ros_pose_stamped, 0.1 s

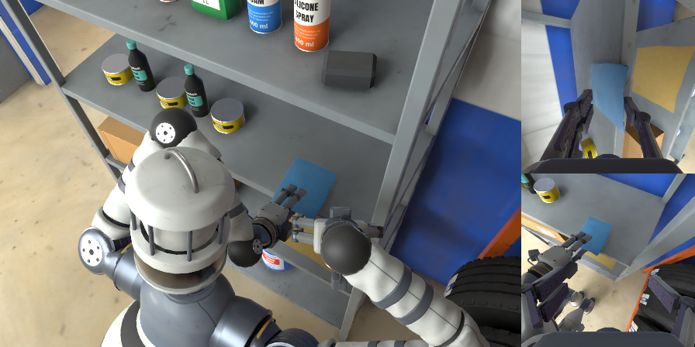R 285 -177 1081, 51 27 -82, 47 -88 0, 120. L 368 -32 927, 86 4 -51, -51 -3 -86, 50. Camera -88 -312 1836, 44 35 -82, 53 -84 -7
right_pose: {position: {x: 0.2853, y: -0.1767, z: 1.0815}, orientation: {x: -0.925, y: -0.230, z: -0.293, w: 0.071}}
right_gripper: {position: 0.1200}
left_pose: {position: {x: 0.3684, y: -0.0324, z: 0.9273}, orientation: {x: -0.628, y: 0.599, z: -0.344, w: 0.358}}
left_gripper: {position: 0.0501}

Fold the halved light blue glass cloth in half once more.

right_pose: {position: {x: 0.2854, y: -0.1766, z: 1.0815}, orientation: {x: -0.925, y: -0.230, z: -0.293, w: 0.071}}
left_pose: {position: {x: 0.3632, y: -0.0328, z: 0.9228}, orientation: {x: -0.626, y: 0.599, z: -0.343, w: 0.362}}
left_gripper: {position: 0.0131}
